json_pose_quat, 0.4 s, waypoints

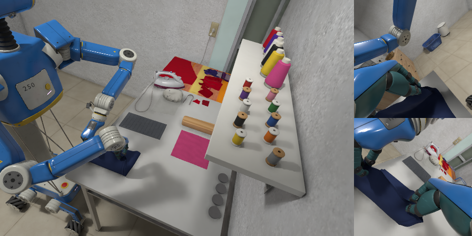R 553 -56 129, 1 -14 -99, -1 99 -14, 0, tips 15 38 125, 21 52 126, 3 48 126. L 399 -62 123, 0 -15 -99, -1 99 -15, 0, tips 15 -37 126, 24 -47 124, 3 -51 127. Base. Camera 844 -542 917, -10 73 -68, 94 29 16
{"right": {"position": [0.553, -0.056, 0.129], "rotation": [0.003, -0.003, 0.997, -0.071], "gripper": 0.000, "thumb": [0.015, 0.038, 0.125], "index": [0.021, 0.052, 0.126], "middle": [0.003, 0.048, 0.126]}, "left": {"position": [0.399, -0.062, 0.123], "rotation": [0.000, 0.003, -0.997, 0.073], "gripper": 0.000, "thumb": [0.015, -0.037, 0.126], "index": [0.024, -0.047, 0.124], "middle": [0.003, -0.051, 0.127]}, "base": [0.000, 0.000, 0.000]}

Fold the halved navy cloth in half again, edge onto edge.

{"right": {"position": [0.553, -0.058, 0.129], "rotation": [0.004, -0.003, 0.998, -0.068], "thumb": [0.017, 0.060, 0.116], "index": [0.020, 0.036, 0.119], "middle": [0.004, 0.041, 0.122]}, "left": {"position": [0.399, -0.064, 0.123], "rotation": [0.001, 0.003, -0.998, 0.071], "thumb": [0.017, -0.063, 0.117], "index": [0.020, -0.036, 0.120], "middle": [0.004, -0.042, 0.122]}, "base": [0.000, 0.000, 0.001]}
